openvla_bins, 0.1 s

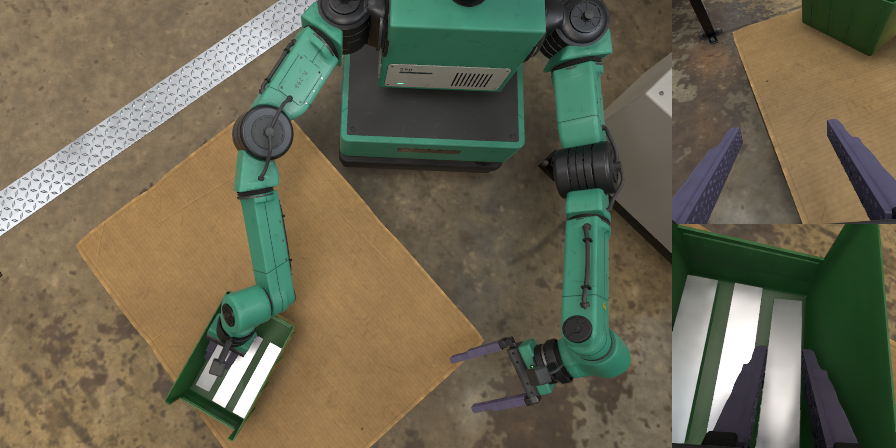R -242 278 944, -38 58 72, -87 -48 -7, 31. L 239 287 829, -73 40 55, -38 -91 16, 80. Camera 1172, 0 -18 -98

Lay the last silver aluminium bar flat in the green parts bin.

128 128 128 128 128 128 0 128 128 128 128 128 128 255
